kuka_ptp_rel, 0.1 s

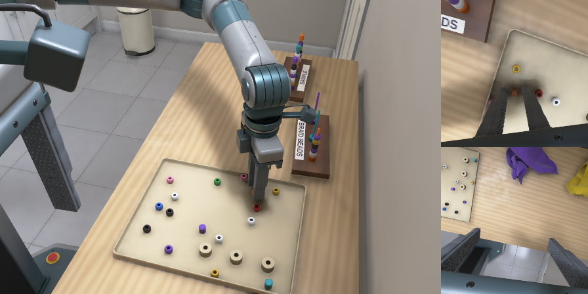R joints 120 57 -89 114 -63 106 -118, 479 -312 369, 0 0 -100, 0 -100 0, 128. L joints 82 26 -93 90 -97 83 -93, 643 114 25, 0 0 -100, 39 -92 0, 29. Torso joints 753. Base. Camera 669 -450 655, -13 72 -68, 98 18 0

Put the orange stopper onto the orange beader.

L: PTP_REL {A1 -0.10, A2 -0.05, A3 -0.04, A4 -0.09, A5 -0.09, A6 -0.09, A7 -0.02}
